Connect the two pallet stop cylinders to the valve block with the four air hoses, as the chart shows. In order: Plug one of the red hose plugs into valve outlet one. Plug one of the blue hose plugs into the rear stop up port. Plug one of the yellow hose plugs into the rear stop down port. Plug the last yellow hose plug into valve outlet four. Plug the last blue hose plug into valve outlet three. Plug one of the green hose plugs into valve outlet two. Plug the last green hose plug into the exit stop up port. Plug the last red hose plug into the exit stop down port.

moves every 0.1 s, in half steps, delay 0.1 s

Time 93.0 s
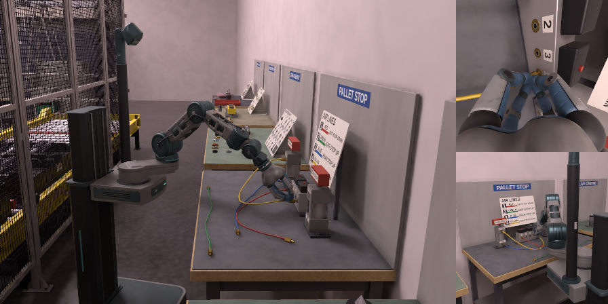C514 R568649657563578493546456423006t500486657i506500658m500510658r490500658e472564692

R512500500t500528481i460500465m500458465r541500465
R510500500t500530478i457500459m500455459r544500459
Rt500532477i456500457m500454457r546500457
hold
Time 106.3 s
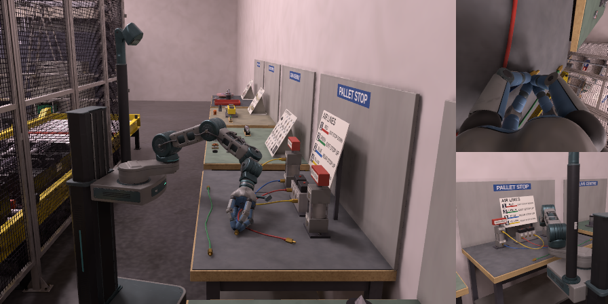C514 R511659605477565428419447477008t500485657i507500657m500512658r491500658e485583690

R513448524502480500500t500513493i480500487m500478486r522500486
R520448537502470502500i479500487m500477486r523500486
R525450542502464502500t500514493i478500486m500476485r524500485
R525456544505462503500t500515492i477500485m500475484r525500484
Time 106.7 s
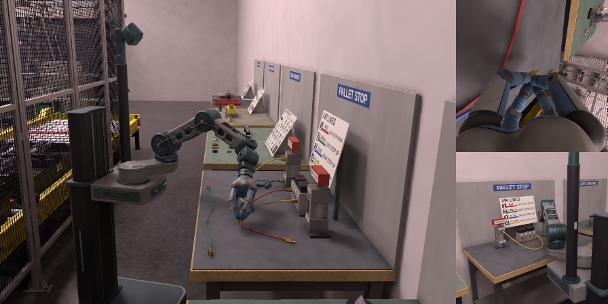C514 R515648610489566426424446463008t500485657i507500657m500511658r491500658e479574696

R525460546505462503500i476500483m500474483r526500482
R528466547504462501500t500516491i475500483m500473482r527500482
R528472549504462501500t500517490i474500481m500472481r528500480
R528478549504462501500t500518490i473500481m500471480r529500480
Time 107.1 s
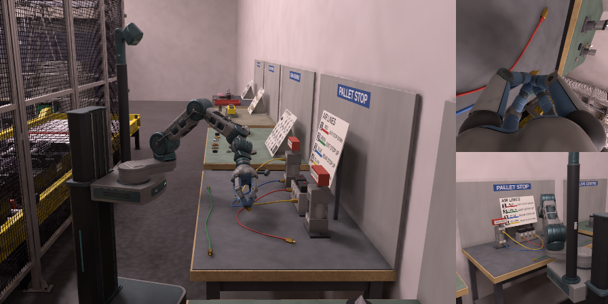C514 R521641620509568427438447442008t500485657i506500657m500511658r491500658e470563704

R529482551505460503500t500518489i472500479m500470479r530500478
R531486555505460503500t500519489i471500479m500469478r531500478
R531490555504462501500t500520488i470500477m500468477r532500476
R533494555504462501500m500467476r533500475
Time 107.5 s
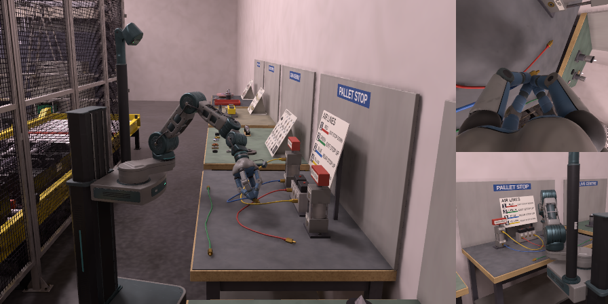C514 R528637631528570435458447426007t500485657i506500657m500511658r491500658e461556709

R533496555504462501500t500521487i469500476m500466475r534500474
R534498557504460501500t500522487i468500475m500465474r535500473e474494513
R534500558504460501500t500523486i467500474m500464473r536500472e478496511
R532498559502460502500t500523485i466500472m500464472r537500471e486490503
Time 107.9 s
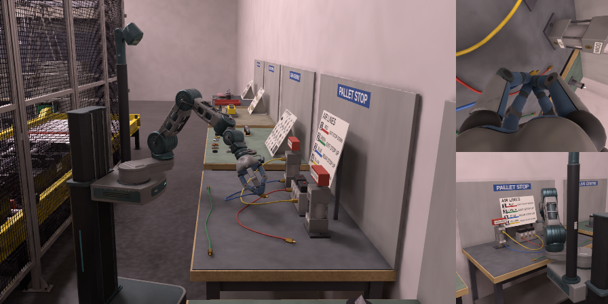C514 R536637644544572447482449416007t500485657i506500657m500511658r491500658e456553712

R534500557505462503500t500524485i465500472m500463471r538500470e490490500
R536504556505462503500t500525484i464500470m500462469r538500468
R538504556504460501500i464500469m500461468r539500467
R541512551504460501500t500526483i463500468r540500466
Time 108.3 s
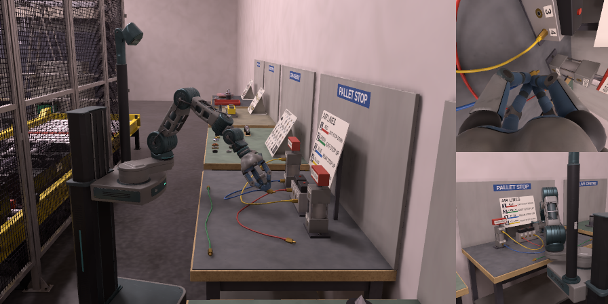C514 R544637657555574462507451413007t500485657i506500657m500511658r491500658e454552713

R544520544504462501500i462500467m500460466r541500465
R546530536504464501500t500527482i461500466m500459465r542500464
R548538525504468501500t500528481i461500465m500458464r542500463
R543538512502476502500i460500464m500457463r543500462
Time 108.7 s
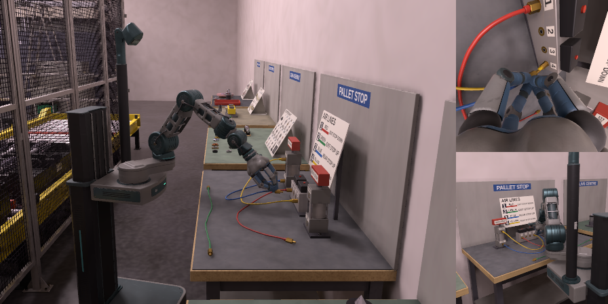C514 R553642666562576480531453417007t500485657i506500657m500511658r491500658e458554709

R534534506502484502500t500529480i459500463m500457462r544500461
R521522502502490500500t500530479i459500461m500456460r545500459
R508510498i458500460r545500458
Rt500529480i460500463m500457462r544500461
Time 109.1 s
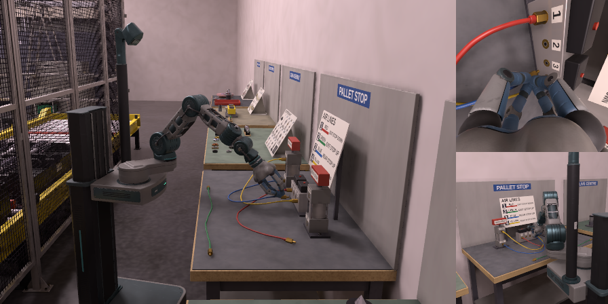C514 R559648667563577488540455420007t500485657i505500657m500511658r491500658e465559703

Rt500524485i466500472m500463471r538500470
Rt500523486i467500474m500465473r536500472
R502500500
R509502504500498498500
R518504509
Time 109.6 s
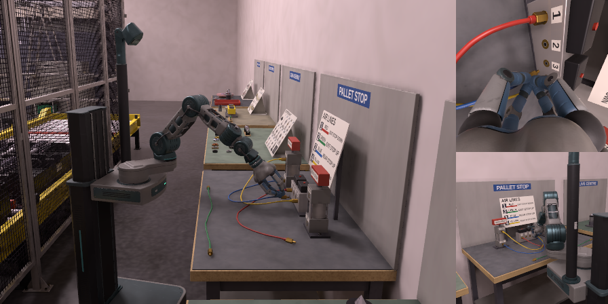C514 R560648667564576488540455420007t500485657i506500657m500511658r491500658e465559702

R524504507500498498500
R523502504
R521500502
R516500501
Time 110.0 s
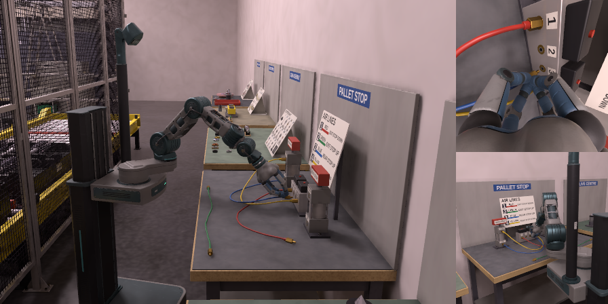C514 R564649669565575489541454421007t500485657i506500657m500511658r491500658e467561702

R515500501
R512500500
R512498500500500498500
R512500500t500526483i463500469m500461468r540500467
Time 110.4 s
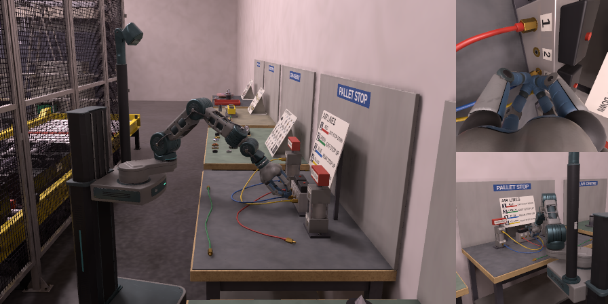C514 R567649669565575489541454421007t500485657i506500657m500511658r491500658e469562702

R510500500t500528480i460500463m500457462r543500461
Rt500531477i457500458m500454457r546500456
hold
Rt500531478
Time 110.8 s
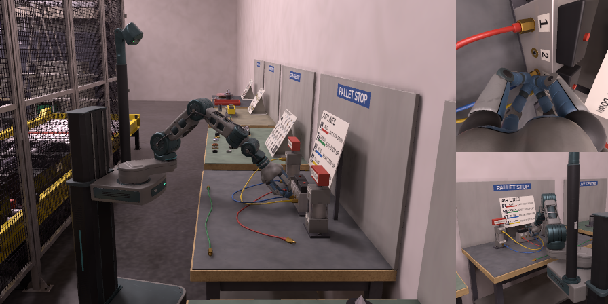C514 R568649669565575489540454421007t500485657i506500657m500511658r491500658e470563702

hold
R510500500
R516500501
R523500502
R527500501
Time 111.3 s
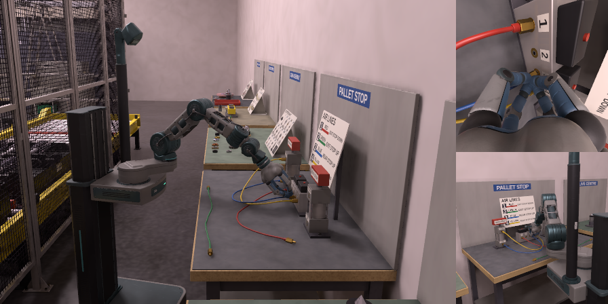C514 R569649669565576489541454421007t500485657i505500657m500510658r491500658e471563701

R529500500
R527500501
R525500501
hold
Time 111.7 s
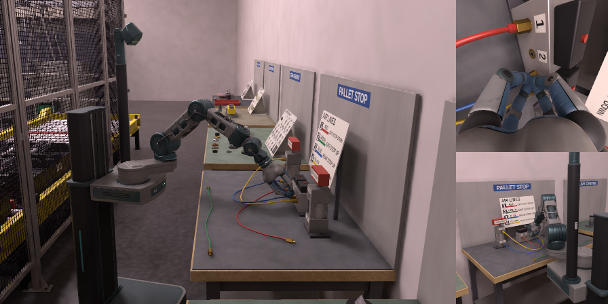C514 R570649669564576489541455421007t500485657i505500657m500510658r491500658e472564701

R523500502
R515500501
R506500501
R498500500
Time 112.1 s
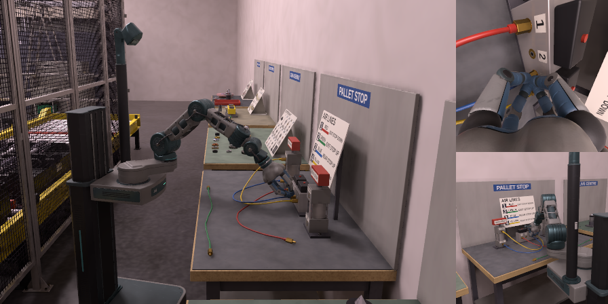C514 R570649669564576489541454421007t500485657i505500657m500510658r491500658e472564701

R494500501
hold
Rt500528480i461500464m500458463r543500461
Rt500531478i458500459m500455458r546500456
hold
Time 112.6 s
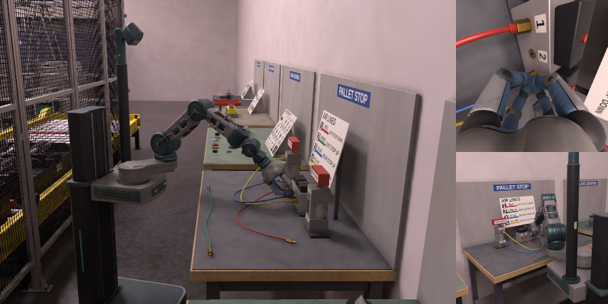C514 R570649669566575489540453421007t500485657i505500657m500511658r491500658e471563701

R496500499r546500457
R498500498t500522485i469500473m500466472r535500471
R502500500t500506495i495500492m500490491r509500490
R500498500t500493500i516500500m500510499r488500498
R496494501t500491501i518500501m500512500r485500499
R486482501t500490502r484500501
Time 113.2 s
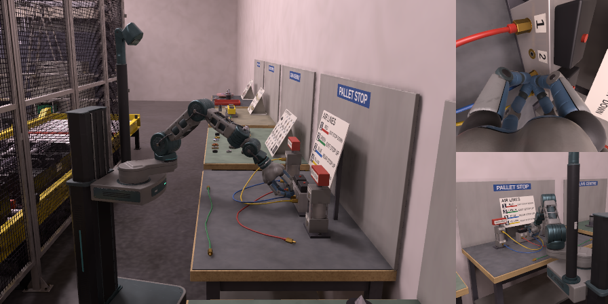C514 R570649669565575489540453421010t500484655i508500655m500513656r489500656e471563701

R478470500500496500500t500495502r492500502
R458456506500488500500t500499500i503500501
R440446514502480500500t500501500
R425438521502472498500
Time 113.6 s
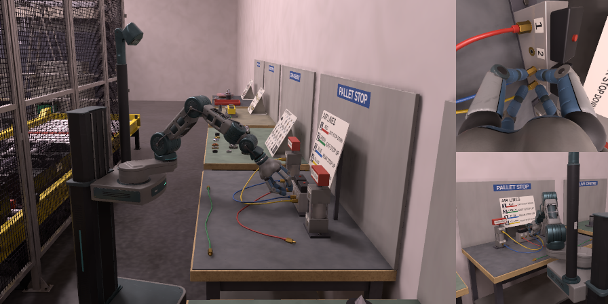C514 R565643670566575491543453423029t500475658i523500657m500523657r476500657e466558702

R418438527502468498500
R413450532504464497500
R409466534504460497500
R409482536504458497500e453486497
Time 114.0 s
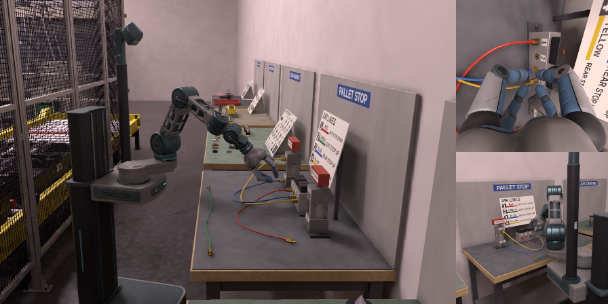C514 R548631676568573506558452433028t500476657i524500657m500523657r476500658e451549704

R410492538504458499500
R410502540504458499500
R412508538504460497500
R414510540504460497500
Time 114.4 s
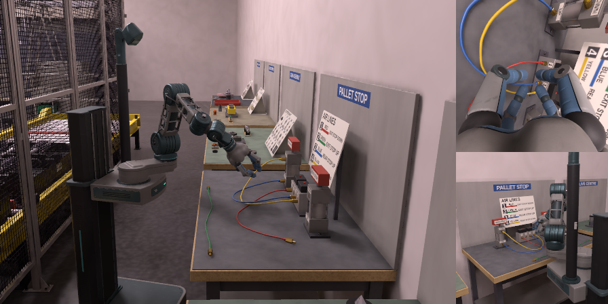C514 R529628685564572527573452452028t500476657i524500657m500523657r476500658e443546703

R412510542504458497500
R412510540504458497500
R412510538504458497500
R412510540504458499500
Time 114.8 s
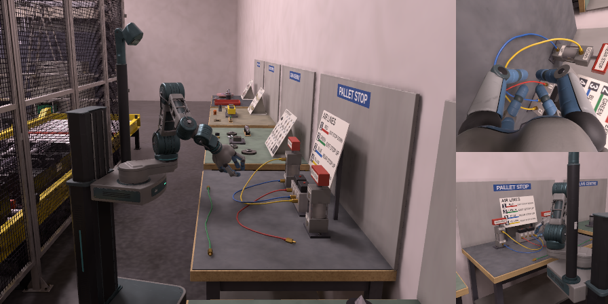C514 R510630694556569545583450474028t500476657i524500657m500523657r476500658e438545701

R414512542504458499500
R416520541504458497500
R423530542504458497500
R433546544504460499500
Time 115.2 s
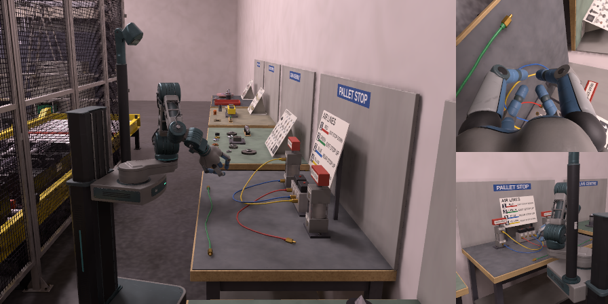C514 R492633703542567560586448498028t500476657i524500657m500523657r476500658e435545699

R447562543502464500500e505528483
R465572540502470500500
R480570534500476500500
R492558522500482500500
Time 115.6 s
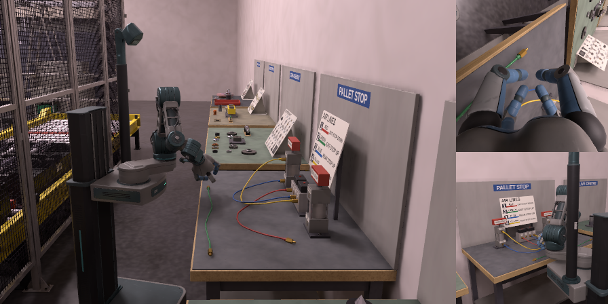C514 R480645712527565571582446518028t500476657i524500657m500523657r476500658e436551695

R497542515500488500500
R500522508
hold
hold
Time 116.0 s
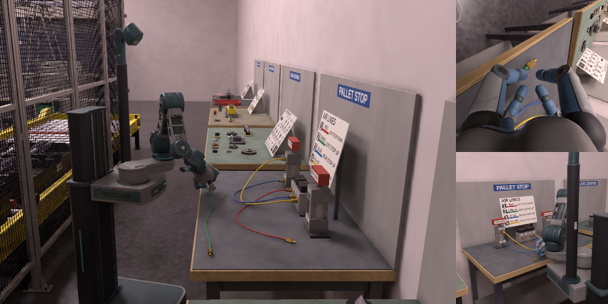C514 R479654716521564574580446525028t500476657i524500657m500523657r476500658e440555691

hold
R498506513
R497512525498498500500
R496514531498496500500
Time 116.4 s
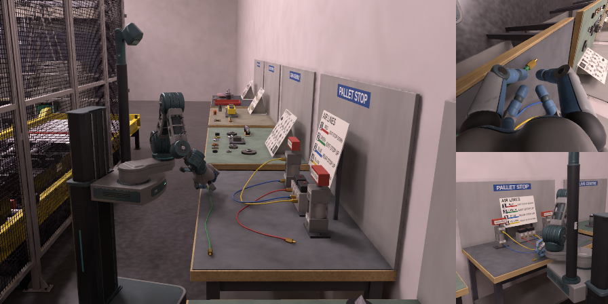C514 R479654717521565573580446525028t500476657i524500657m500523657r476500658e440555692

R496514529
R496512523
R497508515
R498504509
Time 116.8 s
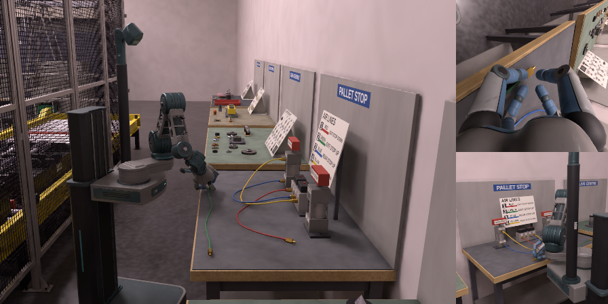C514 R479657723519565573580446527028t500476657i524500657m500523657r476500658e440556694

Rt500505500i495500500m500495500r505500500
R502502500
Rt500505500i495500500m500495500r505500500
R500504500t500505500i495500500m500495500r505500500
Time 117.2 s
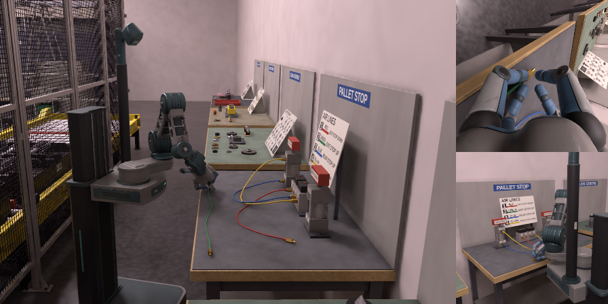C514 R478658724519566573580446527022t500480657i521500658m500520658r479500658e440556695

R500504500t500505500i495500500m500495500r505500500
R500504500t500505500i495500500m500495500r505500500
Rt500499500i495500500m500495500r505500500
R500502500t500498500i495500500m500495500r506500500
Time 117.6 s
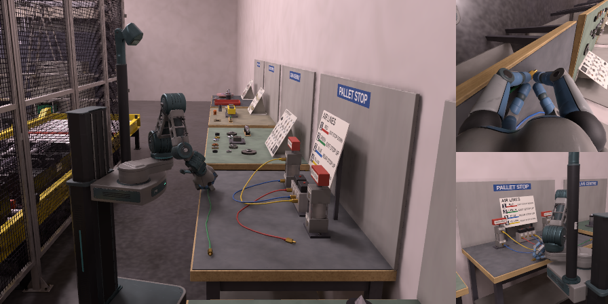C514 R478659724519566573580446527011t500485658i515500658m500515658r484500658e441556694

R500502500i495500500m500495500r506500500
Ri494500500m500494500r506500500
R500502500i494500499m500494499r507500499
Rt500507497i488500494m500488494r512500494
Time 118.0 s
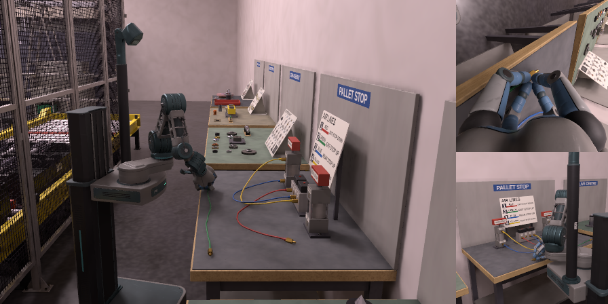C514 R478659724519566573580446527009t500483657i511500659m500511659r488500659e441556694

Rt500520489i470500479m500469478r530500478
R498502500t500530480i457500462m500456461r544500461
Rt500530479i457500461m500455459r544500460
Rt500525484i465500471m500462469r538500469
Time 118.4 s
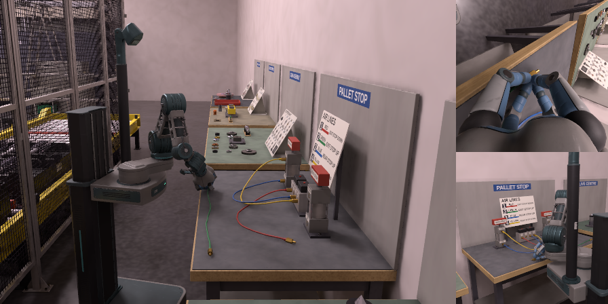C514 R478659724519566573580446527006t500485657i508500657m500510658r491500658e441557694

Rt500528481i462500466m500459464r541500464
Rt500531478i459500461m500456459r544500459
Rt500532477i457500459m500454456r545500457
hold
Ri458500459
hold
R500494500
